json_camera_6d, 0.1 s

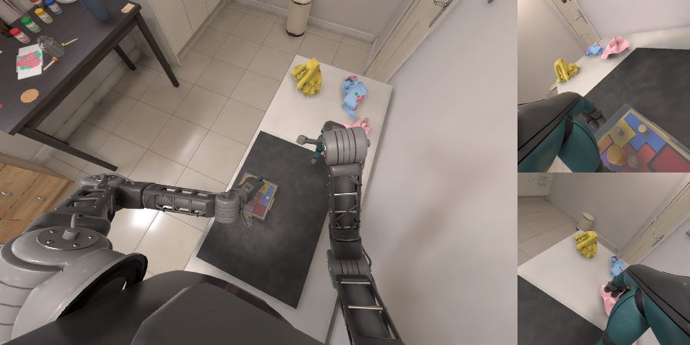R 201 -89 569, 0 31 95, 41 -87 28, 96, tips 15 -12 123, 21 106 124, 4 106 125, -13 107 122. L -20 83 725, 0 27 96, -59 78 -21, 82, tips 15 1 125, 24 -96 126, 7 -95 126, -10 -40 66. Camera 824, 0 -31 -95
{"right": {"position": [0.201, -0.089, 0.569], "rotation": [-0.911, -0.392, 0.127, 0.412, -0.867, 0.281], "gripper": 0.096, "thumb": [0.015, -0.012, 0.123], "index": [0.021, 0.106, 0.124], "middle": [0.004, 0.106, 0.125], "ring": [-0.013, 0.107, 0.122]}, "left": {"position": [-0.020, 0.083, 0.725], "rotation": [0.805, 0.571, -0.162, -0.594, 0.776, -0.212], "gripper": 0.082, "thumb": [0.015, 0.001, 0.125], "index": [0.024, -0.096, 0.126], "middle": [0.007, -0.095, 0.126], "ring": [-0.010, -0.040, 0.066]}}

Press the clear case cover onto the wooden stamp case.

{"right": {"position": [0.201, -0.089, 0.569], "rotation": [-0.911, -0.392, 0.127, 0.412, -0.867, 0.281], "gripper": 0.096, "thumb": [0.015, -0.012, 0.123], "index": [0.021, 0.106, 0.124], "middle": [0.004, 0.106, 0.125], "ring": [-0.013, 0.107, 0.122]}, "left": {"position": [-0.022, 0.071, 0.691], "rotation": [0.804, 0.572, -0.162, -0.594, 0.776, -0.213], "gripper": 0.096, "thumb": [0.015, 0.013, 0.123], "index": [0.023, -0.103, 0.125], "middle": [0.007, -0.106, 0.126], "ring": [-0.010, -0.040, 0.066]}}
